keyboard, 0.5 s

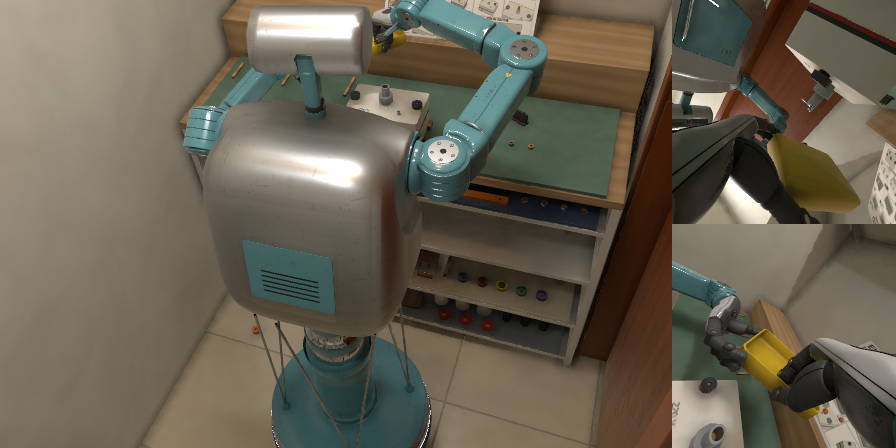R 23 932 1415, -8 98 17, -43 -19 88, 0, tips 15 41 124, 22 53 125, 4 53 125. L -57 943 1439, 90 -27 34, -33 10 94, 96, tips 15 21 118, 22 -115 118, 4 -115 120. Base. Camera 1984, -8 74 66, 99 10 0

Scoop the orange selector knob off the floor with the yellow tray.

R> r1 L> a2 r2 s8 i1 q5 j2 thumb 0 -6 3 index 1 4 2 middle 0 2 1
